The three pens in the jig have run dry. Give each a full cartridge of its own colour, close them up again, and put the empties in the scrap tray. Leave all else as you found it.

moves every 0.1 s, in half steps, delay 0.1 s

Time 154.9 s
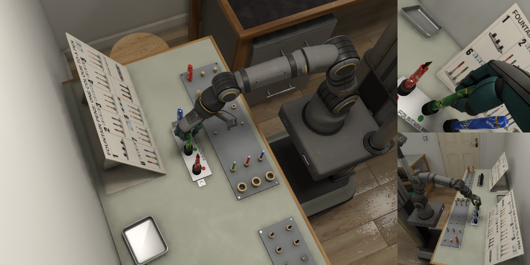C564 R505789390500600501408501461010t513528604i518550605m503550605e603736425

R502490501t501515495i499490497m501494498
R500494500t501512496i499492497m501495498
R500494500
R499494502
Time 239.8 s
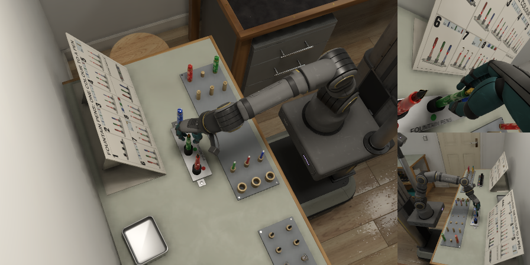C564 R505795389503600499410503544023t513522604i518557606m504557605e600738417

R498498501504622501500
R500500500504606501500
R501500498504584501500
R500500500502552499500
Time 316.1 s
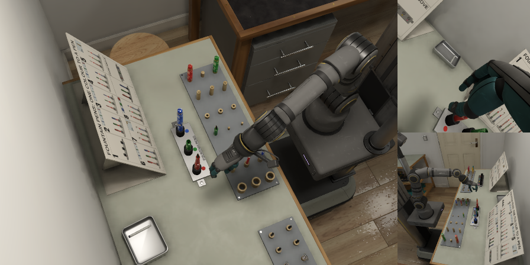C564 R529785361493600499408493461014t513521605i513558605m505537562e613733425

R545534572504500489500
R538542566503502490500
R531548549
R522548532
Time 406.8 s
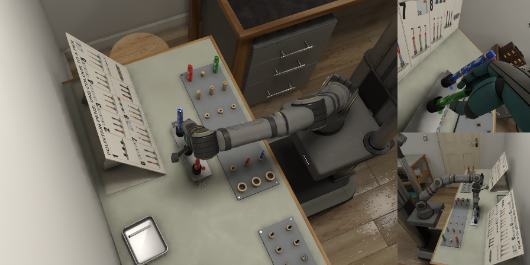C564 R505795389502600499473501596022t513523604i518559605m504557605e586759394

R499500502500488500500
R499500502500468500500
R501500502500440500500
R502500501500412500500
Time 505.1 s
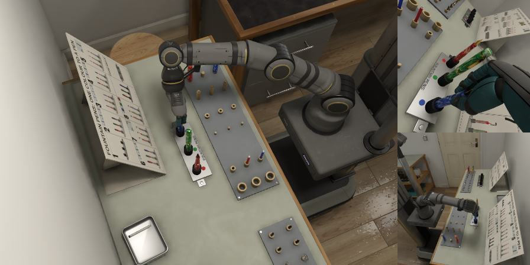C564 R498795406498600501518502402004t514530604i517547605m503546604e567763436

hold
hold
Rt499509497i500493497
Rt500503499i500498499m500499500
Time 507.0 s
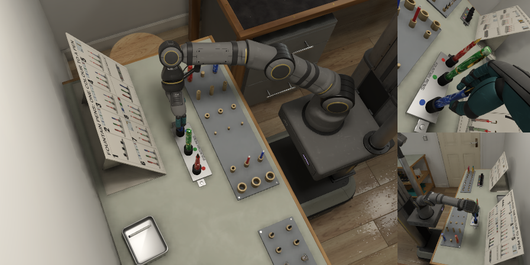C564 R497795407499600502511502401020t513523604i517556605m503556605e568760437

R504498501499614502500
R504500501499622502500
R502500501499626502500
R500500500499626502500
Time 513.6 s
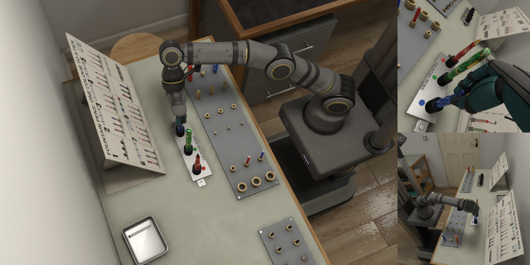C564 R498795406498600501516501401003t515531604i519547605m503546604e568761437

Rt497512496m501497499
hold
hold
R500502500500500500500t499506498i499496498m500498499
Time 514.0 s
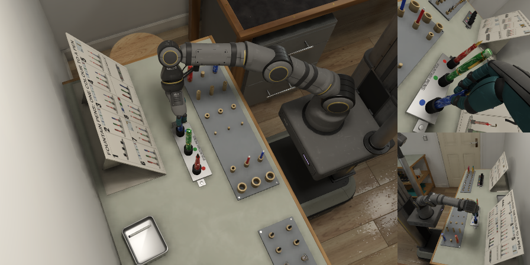C564 R498794407499600501519501402003t514530604i519547605m503546604e566764436

Rt501500500i500501500m499500500
Rt501499500m500501500
Rt500499500i500502500m500502500
Rt500498500i500502500m500502500
Rt500498500i500503500m500503500
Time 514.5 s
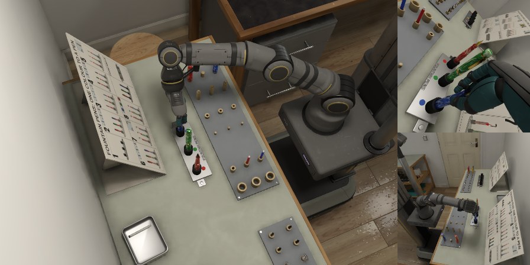C564 R498795406498600501519501402007t515529605i519548605m503548605e566763436

Rt499493500i500508500m500507500
Rt499494500i499507500
Rt499497500i499504500m500505501
Rt499499500
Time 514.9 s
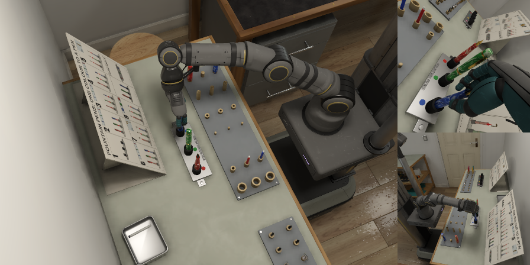C564 R498795406499600501519501402019t514523605i519555605m503554604e566763436

hold
hold
R500498500500510500500
R500498500500528500500
R500498500500556500500
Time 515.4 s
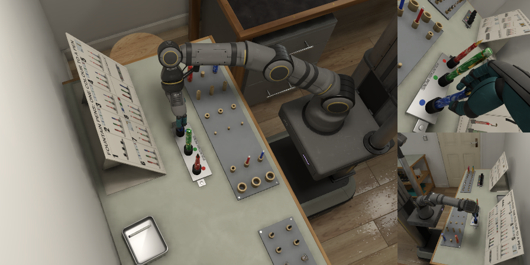C564 R498795406499600501516501401021t513522605i518556605m503556605e567763436

R502498501500584500500
R502498501500606500500
R502498501500618500500
R501498502499624502500
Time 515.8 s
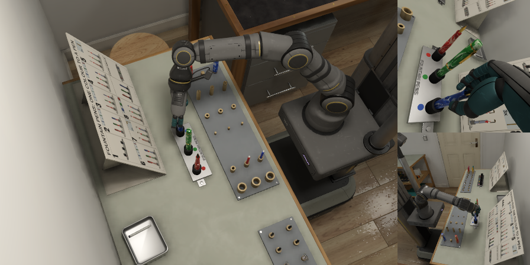C564 R498795406500600502473502404021t513522605i518556605m503556605e577750438

R501500502499626502500
R501498502499626502500
R500498500499626502500
R498496499501624502500
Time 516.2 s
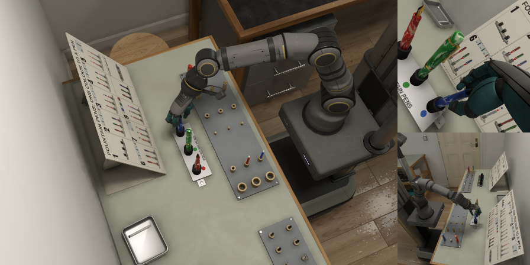C564 R498795406501600502418502443021t513522605i518556605m503556605e593739434

R497496497501624504500
R497494497501624504500
R496494499501626504500
R494494500503628505500
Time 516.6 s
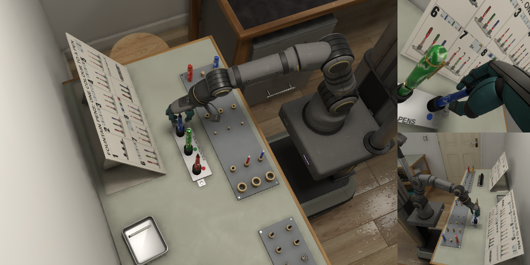C564 R499795406503600500400503506021t513522605i518556605m503556605e599736427

R493496502503628503500
R494498500505628504500
R496498501503628503500
R499500498504616501500
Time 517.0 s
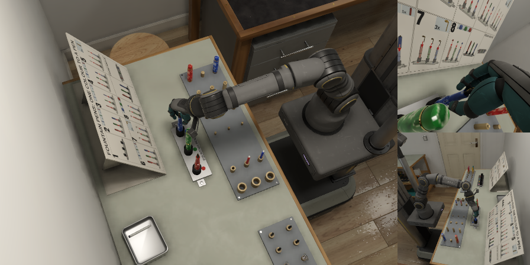C564 R498795406502600499427502568021t513522605i518556605m503556605e594740418

R501500498504598501500
R502500499504570499500
R502500499502540499500
hold
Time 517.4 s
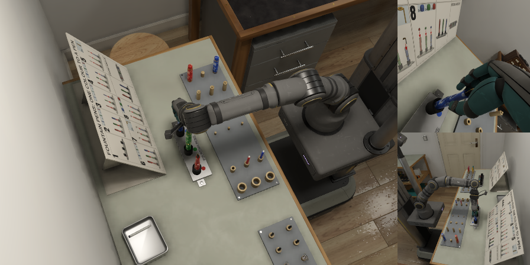C564 R498795405501600500470500595021t513522605i518556605m503556605e583751409

R500500500500506500500
hold
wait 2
Rt500506500i500495500m501495500
hold
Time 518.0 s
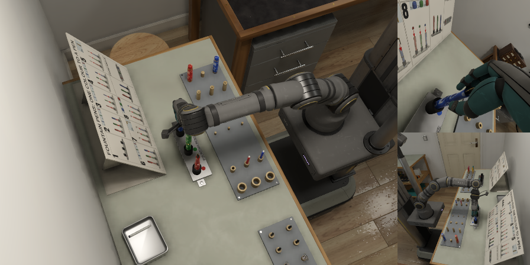C564 R498795405501600500474500597021t513522605i518556605m503556605e581753408

Ri500494500m500494500
Rt499505500i500494500m500494500
Rt499505500i500494500m500494500
Rt500503500i500498500m500494500
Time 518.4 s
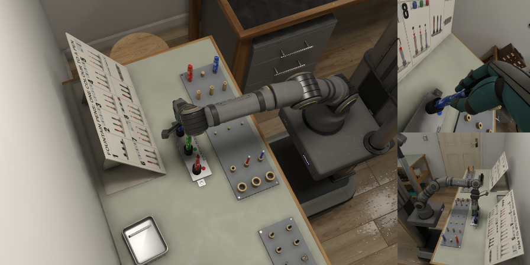C564 R498795405501600500474500597009t513528605i518550606m503549606e581753408

Rt500504499i499496499m500499499
Rt501509497i499493497m500498498
Rt501513495i499491496m500497497
Rm500496498
Rt501509497i500493498
hold
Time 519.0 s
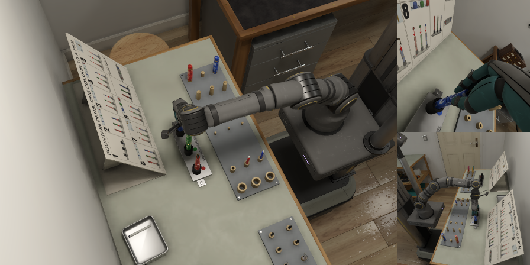C564 R498795405501600500474500597005t513530604i518548606m503547605e581753408

hold
R501498502500484500500i499493497
R501498502500466500500
R502498501500442500500e546446533
R502498501500422500500
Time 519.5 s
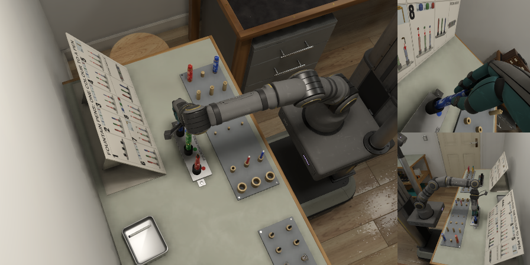C564 R498795405501600500465500594004t513530604i518548605m503547605e582751409

R502498501500406500500t500511496i499492497
R502498501500400500500t500512496
R502498501500398500500t500514495i499491497
R500498500500398500500
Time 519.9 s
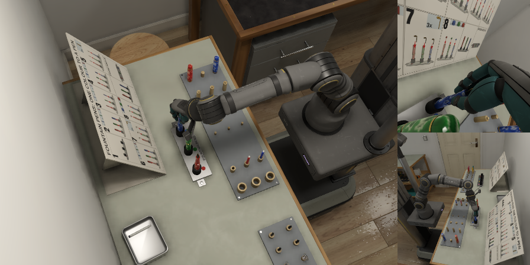C564 R498795406501600501425500566004t514530604i518548605m503546605e592742416

R500498500500396500500
R499500502500396500500t499513495i499490496m501496498
R501500502500396500500
R501500502500398500500
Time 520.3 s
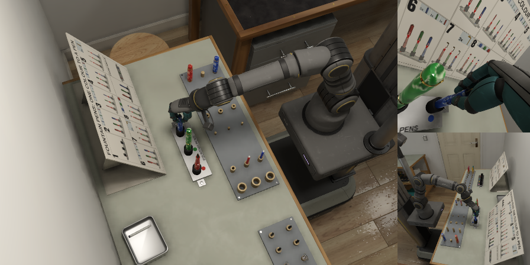C564 R498795406501600501401501516004t513531604i518548606m503547605e598737424

R499500504500398500500
R499498504499398502500
R499498504498398501500
R501498504498398499500
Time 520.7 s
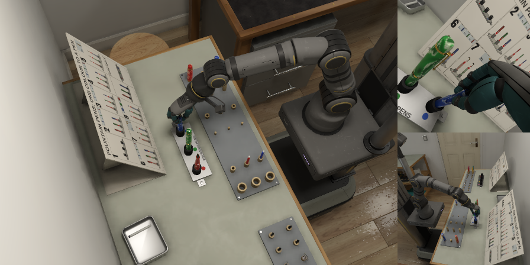C564 R499795406501600503408502462004t513531604i518548605m504548605e598736430

R499498502498396499500
R499498502498396499500
R499498502496396499500
R499496502496396499500
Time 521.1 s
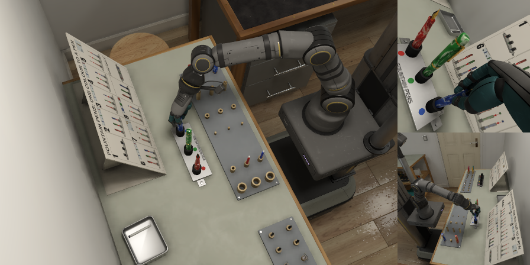C564 R498795406499600503442502419004t512531604i518547605m504548605e590740436

R498498501498396499500
R498498501498400499500
R498498501500414500500
R500498500501430498500
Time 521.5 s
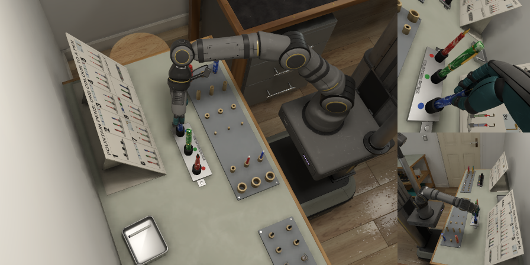C564 R498794406498600501494501400004t513530604i518547605m504547605e576751439

R500500500501456498500
hold
hold
Rt501513496
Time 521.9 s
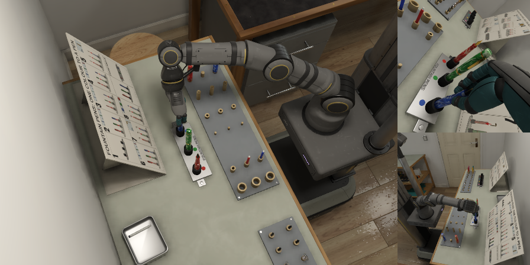C564 R498794407499600501518501402004t513530604i518547605m504547605e567763437

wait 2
Rt501510497i499493498m500497499
R500498500t500503499i500498499m500499499
Rt500499500i500501500m500501500
Rt500499500i500501500m500501500
Rt500498500i500502500m500502500
Rt500498500i500502500m500503500
Rt500495500i500506500m500507500
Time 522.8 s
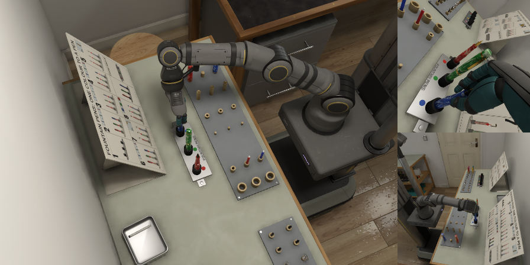C564 R498794406499600501518501402008t513528605i519549606m503548605e566764436

Rt500495500i499506500m500507500
hold
hold
hold
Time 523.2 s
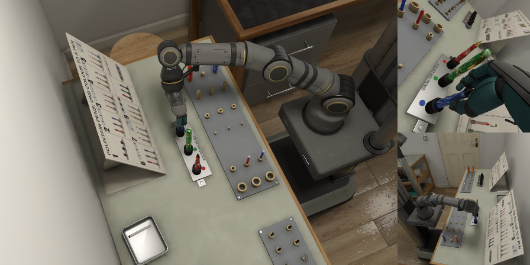C564 R498794406499600501518501402020t513523605i518555606m503556605e566764436

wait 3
R500500500500502500500
R500500500500518500500
R502498501500540500500
R502498501500570500500
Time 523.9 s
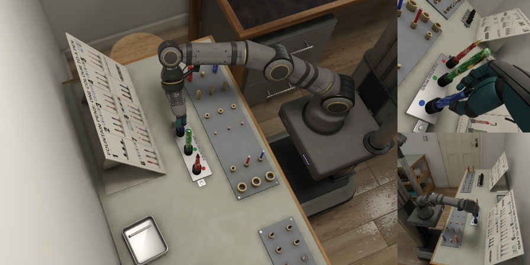C564 R498794406499600501514501401021t513523605i518556606m503556605e567763437

R502498501499596502500
R502500501499614502500
R501500502499624502500
R501500502499626502500
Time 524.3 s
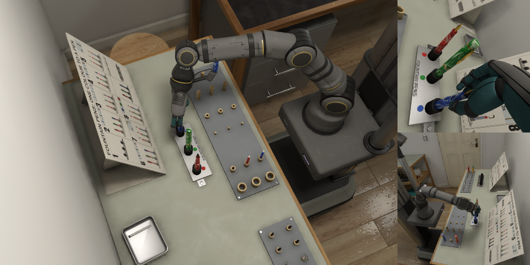C564 R498794406500600502465501406021t513523605i518556606m503556605e580748439

R500498500499626502500
R500498500499626502500
R499498498499626502500
R499498498499624502500
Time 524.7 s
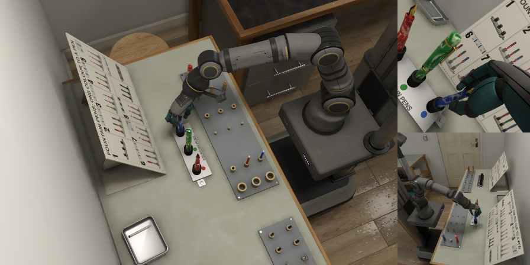C564 R499795406501600502413502450021t513523605i518556606m503556605e594738433

R497496497501624504500
R494496498501626504500
R494494500503626505500
R494494500503628505500
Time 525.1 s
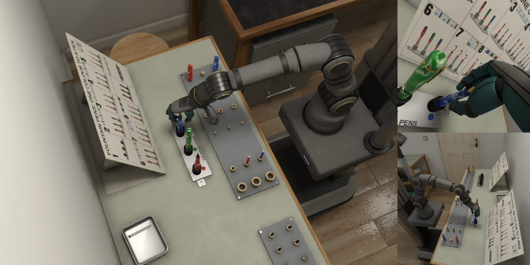C564 R499795406503600500401503515021t513523605i518556606m503556605e599736426

R493494502503628503500
R496496501503628503500
R496498501504624501500
R498500499504608501500
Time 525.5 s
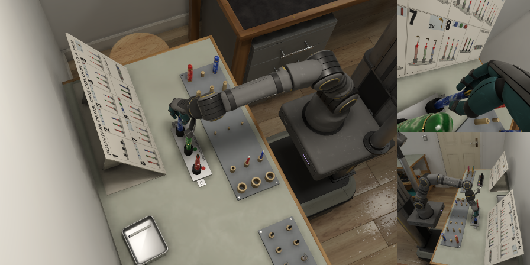C564 R498794406501600499433502574021t513523605i518556606m503556605e592741417

R501500498504586501500
R502500499502554501500
R502500499502528499500
hold
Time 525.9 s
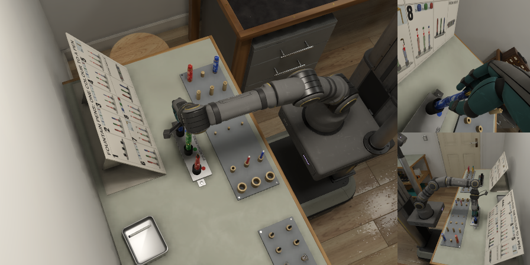C564 R498794405500600499472501596021t513523605i518556606m503556605e582752409

hold
hold
hold
Rt500504500i500496500m500497500
Rt500506500i500494500m500495500
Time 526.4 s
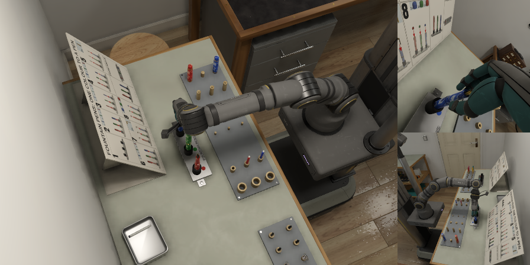C564 R498794405501600500474500597021t513523605i518556606m503556605e580753409

Rt500506500i500494500m500495500
Rt500506500i500493500m500495500
Rt500505500i500493500m500495500
Rt500501500i500498500m500495500
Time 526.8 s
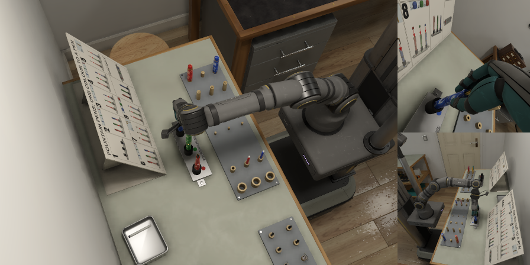C564 R498794405501600500474500597009t513528605i518550606m503551605e580753409

Rt500500499i500499499m500495500
Rt500502499i500498499m500498500
Rt500509498i499491498m500499499
Rt501514496i499488497m500498498
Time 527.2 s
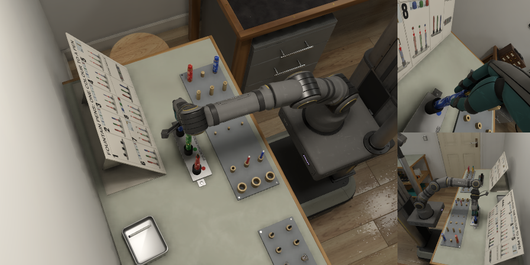C564 R498794405501600500474500597007t513528605i518549606m503547606e580753409

hold
Rm500497498
hold
R499500502500498500500i499489496
R499500502500486500500t501513496
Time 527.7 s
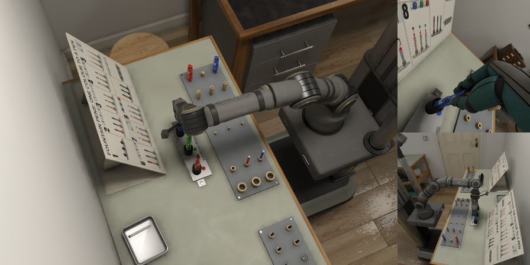C564 R498794405501600500474500597004t513530605i518547607m503547605e580753409

R499500502500468500500
R499500502500442500500t501514496m501497499
R499500502500420500500t501515494i498489495m501496498
R500500500500406500500t501516494
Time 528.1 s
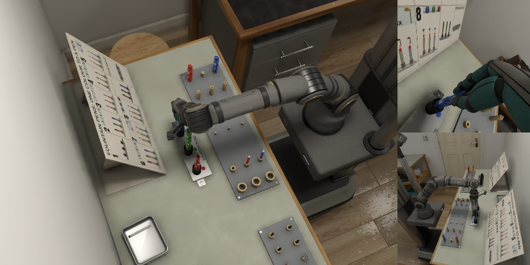C564 R498794405501600500456500590003t513530605i519545606m503547605e584750410

R500500500500400500500
R502500501500398500500i498490496
R501500502500396500500
R501500502500396500500
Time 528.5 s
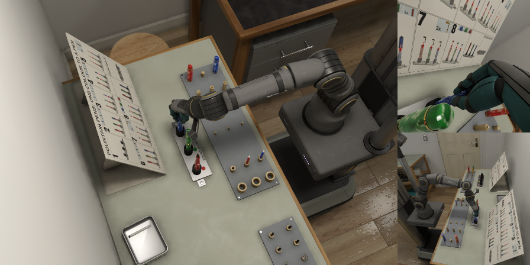C564 R498795405501600501417501555003t513530605i518546606m503547605e594740418

R501500502500396500500
R501500502500398500500
R501500504500398500500
R501500504500398500500
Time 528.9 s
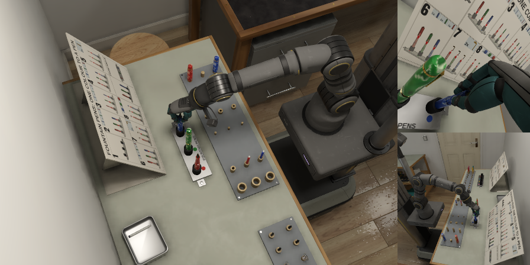C564 R498795406501600502400501502004t513531605i518546606m503548605e599736426

R499500504498398501500
R499500504498396501500
R497500503498396501500
R497500503498396499500
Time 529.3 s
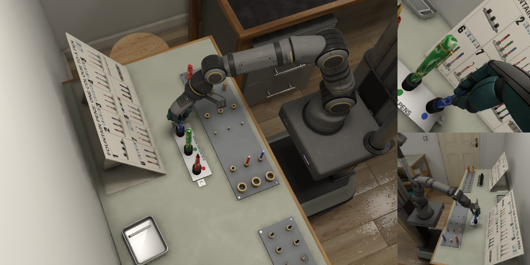C564 R499794406500600503414502450003t513531605i518546606m503548605e597737431

R497500503498396499500
R497500503498396499500
R497500503498396499500
R497498503498396499500
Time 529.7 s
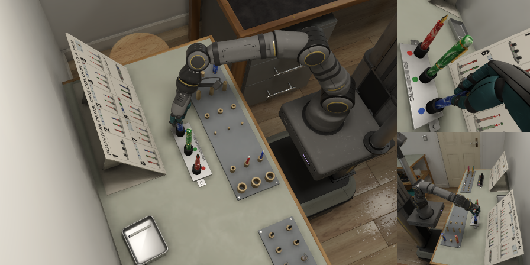C564 R498794406499600503453502412003t513531605i518546606m503548605e587742437

R497498503498398499500
R497498503498412499500
R498500501498430499500
R498500501498456499500
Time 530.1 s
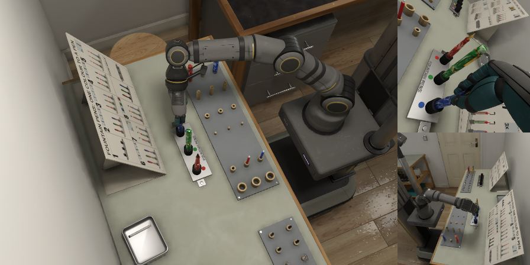C564 R498794406499600502504502400003t514531605i518546606m503547605e573755438

R498500501500476500500
R498500501500490500500
hold
Rt498515494
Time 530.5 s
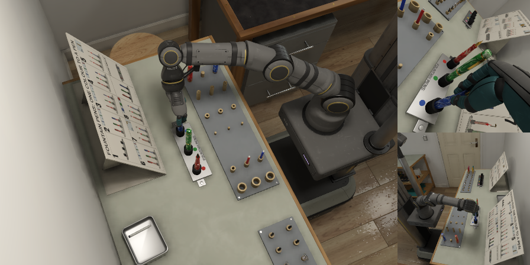C564 R498794406498600501518501402003t515531605i518546606m503547605e566763436

hold
R500500500
hold
hold
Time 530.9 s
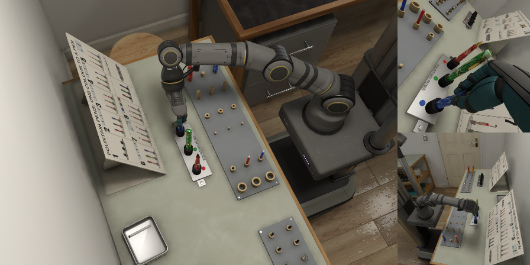C564 R498794406499600501519501402003t514531605i518546606m503547605e566763436

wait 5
Rt498514495
Rt499507498i500495498m500498499
R498500501t501500500i500501500m500501500
Rt500499500
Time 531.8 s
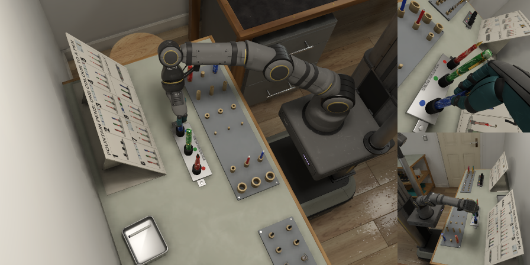C564 R498794406499600501519501402004t514530605i518546606m503547605e567763436

Rt500499500i499501500m500502500
Rt500498500i499501500m500502500
Rt500497500i500503500m500504500
Rt499492499i500510498m500508500
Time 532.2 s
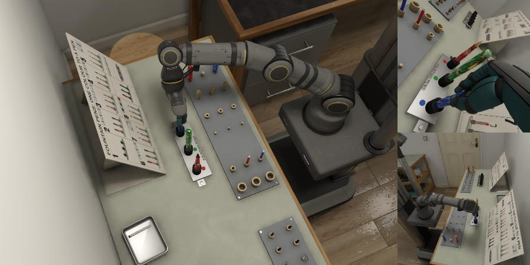C564 R498794407499600501519501402009t514528605i517550607m503550605e566763436

R499500502t499495500i500510498m500506500
Rt499497500i500506499m500503500
Ri500501500
R500500500i500498500
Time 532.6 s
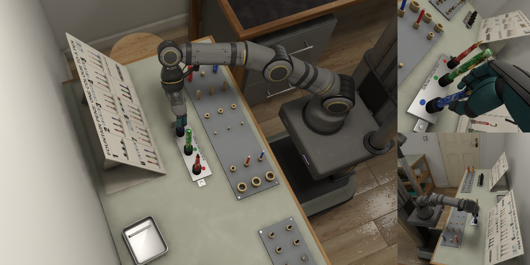C564 R498794407499600501519501402022t513522605i517558605m503556605e566763436

Ri500498500
R499500498500512500500
R499498498500530500500
R501498498500558500500
R502498501500588500500
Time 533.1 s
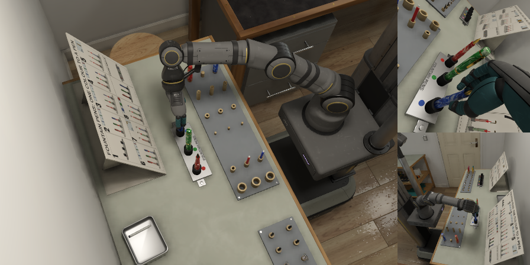C564 R497794406499600501510501401021t513522605i517556605m503556605e568761437

R502500501500608500500
R501500502499620502500
R501500502499624502500
R501500502499626502500
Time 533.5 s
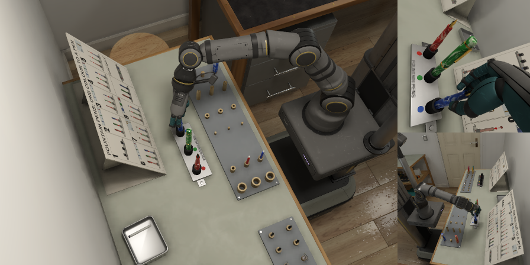C564 R498795406500600502455502411021t513522605i517556605m503556605e582746438

R502498501499626502500
R500498500499626502500
R498496499499626504500
R499496498499624504500
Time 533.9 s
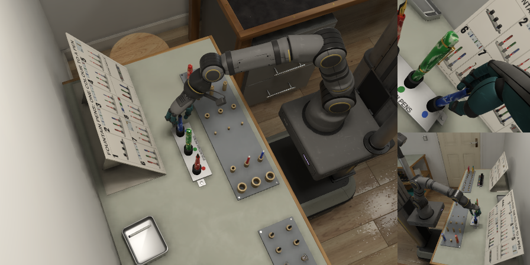C564 R499795407502600502409503459021t513522605i517556605m503556605e596737432

R497496497501624504500
R494496498501626504500
R494496500503626503500
R494496500503628503500
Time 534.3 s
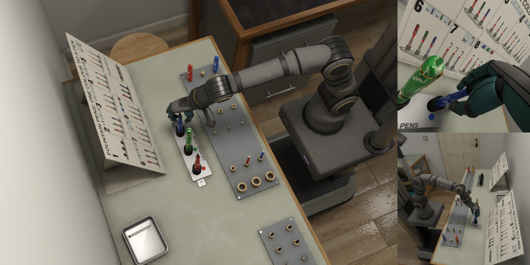C564 R499795406503600500403503525021t513522605i517556605m503556605e599737425

R496496499505628504500
R496496499505628504500
R499496498504616501500
R499498498504596501500
